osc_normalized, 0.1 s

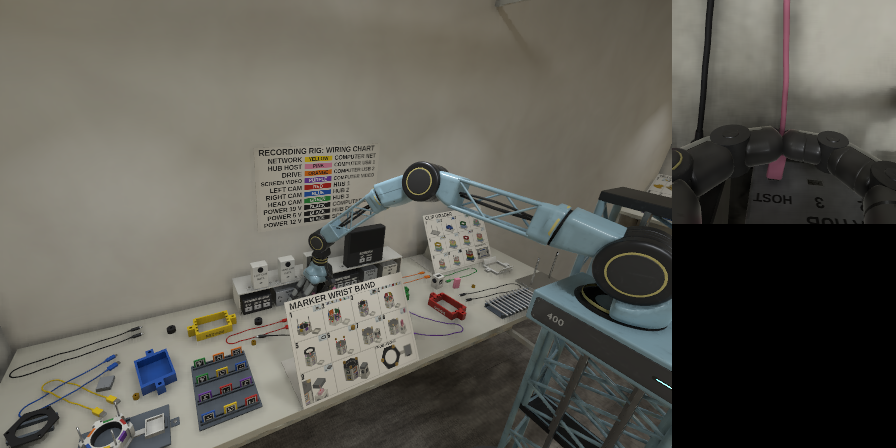R 414 -795 824, 4 -5 -100, 99 12 4, 0, tips 0 -12 159, 30 95 176, 0 7 161, -30 108 170. Base. Camera 896 219 1636, -44 -81 -39, -88 46 5

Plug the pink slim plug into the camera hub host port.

[0.000, 0.000, 0.000, 0.000, 0.000, 0.000, 0.99, 0.000, 0.000, 0.000, 0.000, 0.000, 0.000, 0.000, 0.000, 0.000, 0.000, 0.000, 0.000, 0.000, 0.000, 0.000]
